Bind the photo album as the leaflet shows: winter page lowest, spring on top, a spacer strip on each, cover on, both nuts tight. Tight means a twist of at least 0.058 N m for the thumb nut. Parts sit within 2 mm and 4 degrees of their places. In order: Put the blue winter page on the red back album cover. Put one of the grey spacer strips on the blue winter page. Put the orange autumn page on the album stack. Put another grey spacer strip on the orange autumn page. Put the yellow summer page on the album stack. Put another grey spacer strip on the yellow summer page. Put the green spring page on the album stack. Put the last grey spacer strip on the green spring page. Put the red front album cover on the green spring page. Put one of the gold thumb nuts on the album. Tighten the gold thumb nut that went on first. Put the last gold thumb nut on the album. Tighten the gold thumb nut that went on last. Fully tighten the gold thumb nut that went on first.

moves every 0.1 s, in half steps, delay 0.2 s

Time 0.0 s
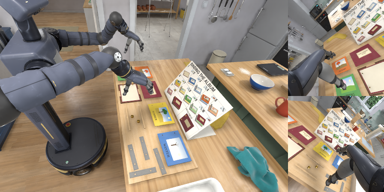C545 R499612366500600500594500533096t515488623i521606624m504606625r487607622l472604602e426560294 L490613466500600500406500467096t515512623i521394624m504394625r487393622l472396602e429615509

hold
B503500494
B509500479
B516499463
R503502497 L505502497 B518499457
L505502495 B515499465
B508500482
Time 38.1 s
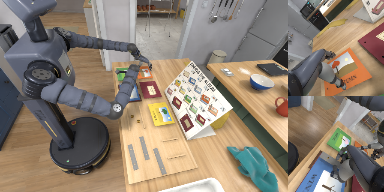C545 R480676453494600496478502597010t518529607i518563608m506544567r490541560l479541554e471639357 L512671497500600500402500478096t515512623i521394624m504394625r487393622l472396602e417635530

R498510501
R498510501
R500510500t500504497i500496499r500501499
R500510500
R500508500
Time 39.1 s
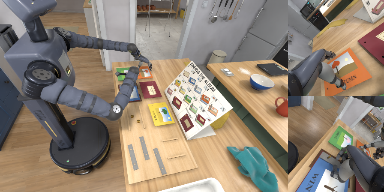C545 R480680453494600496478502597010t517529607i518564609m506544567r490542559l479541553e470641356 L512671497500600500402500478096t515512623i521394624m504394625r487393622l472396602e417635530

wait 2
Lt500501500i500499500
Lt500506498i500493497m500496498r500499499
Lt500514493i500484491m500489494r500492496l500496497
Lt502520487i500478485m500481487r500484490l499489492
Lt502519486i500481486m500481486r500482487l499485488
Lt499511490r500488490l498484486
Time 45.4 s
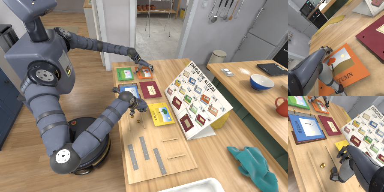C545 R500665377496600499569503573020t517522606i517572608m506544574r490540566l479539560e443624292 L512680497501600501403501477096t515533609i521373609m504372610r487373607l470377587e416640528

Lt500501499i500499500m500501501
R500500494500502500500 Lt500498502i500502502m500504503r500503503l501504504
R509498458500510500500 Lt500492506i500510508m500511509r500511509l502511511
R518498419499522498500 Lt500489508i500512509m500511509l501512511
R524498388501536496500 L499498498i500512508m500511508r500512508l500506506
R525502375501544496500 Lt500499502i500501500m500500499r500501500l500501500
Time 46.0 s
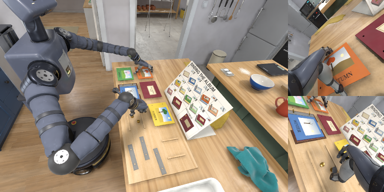C545 R501665373496600499571503571020t517522606i517572608m506544574r490540566l479539560e441622290 L512680497501600501403501477096t515530612i521377613m504377614r487376610l472383592e415640528

R527506375499546498500 Lt500500499i500502500m500500498r500501500l500498498
R525514384499544498500 Lt500499499r500501500
R520530404499538496500 Lt500496501i500505503m500503501r500499500l500501501
R515546424499528498500 L500498500t499494503i500506503l500502502
R512548445499516498500 L500480500i500508504m500505503r500501500l500503502
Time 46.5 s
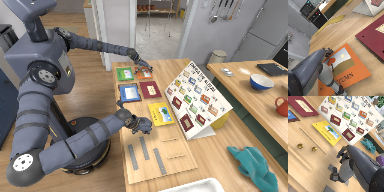C545 R509667340499600500593500536020t517522606i517572608m506544574r490540566l479539560e424607280 L512680497501600501403501477096t516526615i521381616m504381617r487382615l472388597e415640528

R512538461499508498500 L501458496t498495502r501503501l500503502
R505522480 L490438480t499495502i500508504r500503501e510476508
L478434456498500501500r500501501
L465456424
L457484395498502501500
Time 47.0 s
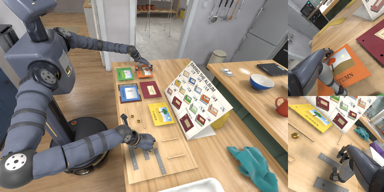C545 R511676329500600500597499526020t517522606i517572608m506544574r490540566l479539560e423607279 L511671494501600501403501477096t515524616i521382617m504382619r487382615l472392600e417636529

L452500382496502499500t498498501m501505502r500504502
L451498380
R500500500 L449498379496500501500e535522451
L447500378496502501500e539520444
L451500387t497497500r500504502e536522441
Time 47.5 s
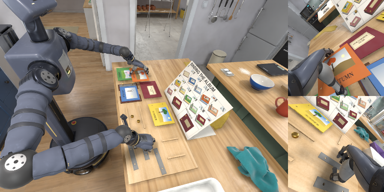C545 R511676329501600500597499526020t517522606i517572608m506544574r490540566l479539560e423607279 L499667466502600498403501478096t516523617i521382617m504382619r487382615l472392600e424642519

L458502397498500501500e535522437
L466502412498500501500
L470504427t497498500r500506502
L478510450498502501500
L484516471
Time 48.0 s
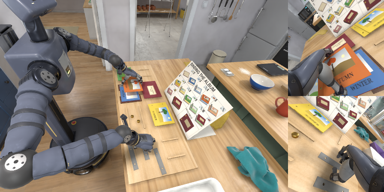C545 R511676328501600500597499526020t517522606i517572608m506544574r490540566l479539560e423607279 L488667438502600496402501478096t515523617i521382617m504382619r487382616l472393600e433647504

L493512489
hold
Lm500504501r501505502
hold
L500500500
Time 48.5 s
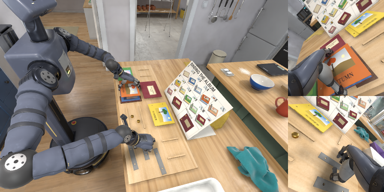C545 R511676329501600500597499526020t517522606i517572608m506544574r490540566l479539560e423607279 L485670432502600495402501479096t515523616i521382617m504382619r488382615l472393600e433649501

L498508501501498498500
L498514501501498496500
L498512501501500496500
L499508498
hold
L499502498
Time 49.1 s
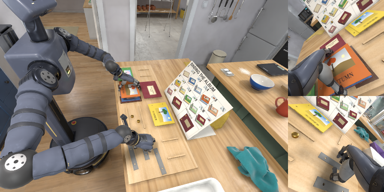C545 R511676329501600500597499526020t517522606i517572608m506544574r490540566l479539560e423607279 L485672433504600496402503478096t515523616i521382617m504382619r488382615l472393600e432650502

L502500499
L502500501
L501500502m501503500r500505502
L499502502
L496502501
